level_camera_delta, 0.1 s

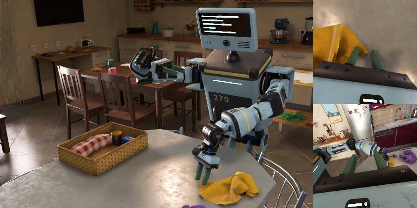R 91 357 1519, 78 18 -60, -61 0 -79, 50. L 166 762 1243, -24 96 -14, -48 1 88, 36. Base. Camera 1685, -1 32 95, 100 3 0

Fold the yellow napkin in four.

R500500500 L500510500499500500500 B500500500
